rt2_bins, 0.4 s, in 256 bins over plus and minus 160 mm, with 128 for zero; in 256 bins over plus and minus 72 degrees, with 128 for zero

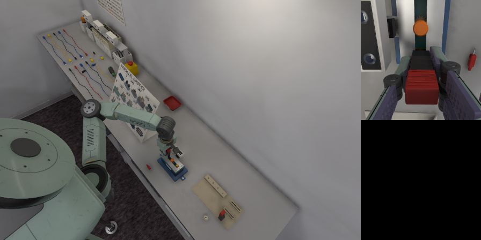R 586 -41 106, 0 0 -100, -99 12 0, 21. Base. Camera 235 -414 1094, 46 38 -81, 67 -74 3

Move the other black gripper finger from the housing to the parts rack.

0 128 128 133 128 128 128 255 128 128 128
